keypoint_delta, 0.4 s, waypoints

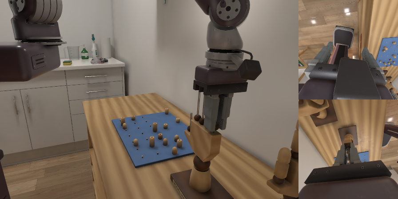R 142 183 394, -1 100 1, -95 -1 -32, 16. L -470 118 867, 0 100 0, 100 0 8, 94. Base. Camera 394, 0 31 95, 100 0 0

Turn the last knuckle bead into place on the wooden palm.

R499509500512499503491500496 L500500500499500500499500500 B500500500
